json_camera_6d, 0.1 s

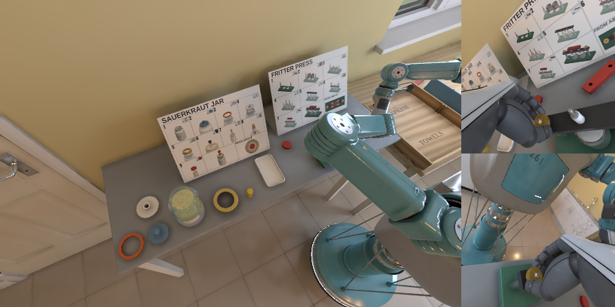R 589 -112 915, 4 53 85, -39 79 -48, 20, tips 14 29 124, 20 65 126, 4 65 125. L 406 -42 878, 4 54 84, 79 50 -36, 20, tips 17 -29 124, 22 -64 124, 4 -65 125. Base. Camera 846, -4 -54 -84
{"right": {"position": [0.589, -0.112, 0.915], "rotation": [0.922, 0.309, -0.234, -0.386, 0.790, -0.477], "gripper": 0.020, "thumb": [0.014, 0.029, 0.124], "index": [0.020, 0.065, 0.126], "middle": [0.004, 0.065, 0.125]}, "left": {"position": [0.406, -0.042, 0.878], "rotation": [0.615, -0.675, 0.408, 0.788, 0.501, -0.359], "gripper": 0.020, "thumb": [0.017, -0.029, 0.124], "index": [0.022, -0.064, 0.124], "middle": [0.004, -0.065, 0.125]}, "base": [0.000, 0.000, 0.000]}

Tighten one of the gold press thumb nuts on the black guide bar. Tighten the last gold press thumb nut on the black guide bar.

{"right": {"position": [0.589, -0.113, 0.916], "rotation": [0.639, 0.635, -0.433, -0.768, 0.560, -0.312], "gripper": 0.005, "thumb": [0.018, 0.058, 0.113], "index": [0.020, 0.043, 0.118], "middle": [0.005, 0.052, 0.121]}, "left": {"position": [0.405, -0.042, 0.878], "rotation": [0.905, -0.374, 0.202, 0.423, 0.752, -0.506], "gripper": 0.005, "thumb": [0.018, -0.055, 0.114], "index": [0.021, -0.049, 0.119], "middle": [0.005, -0.056, 0.121]}, "base": [0.000, 0.000, 0.000]}
